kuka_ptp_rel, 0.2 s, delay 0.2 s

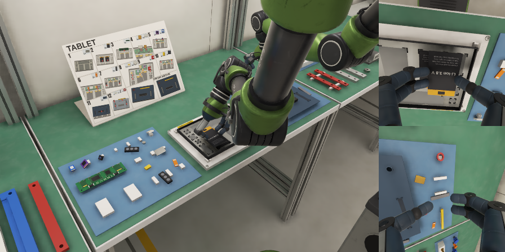R joints 10 19 72 -9 -106 -13, 600 -330 93, 39 -6 -92, 92 8 39, 29, tips 0 -24 129, 12 23 130, -12 23 130. L joints -37 12 72 -33 -108 -56, 439 22 43, 0 1 -100, -1 100 1, 42, tips 0 30 129, 12 -29 131, -12 -29 131. Torso joints 814. Base. Camera -127 552 722, 61 -47 -64, -59 -80 2

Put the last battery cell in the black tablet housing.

R: PTP_REL {A1 -0.01, A2 -0.03, A3 0.07, A4 0.00, A5 -0.03, A6 0.01}
R: GRIP(29.3)
L: PTP_REL {A1 -2.23, A2 4.51, A3 -7.65, A4 1.49, A5 1.72, A6 3.59}
L: GRIP(27.3)
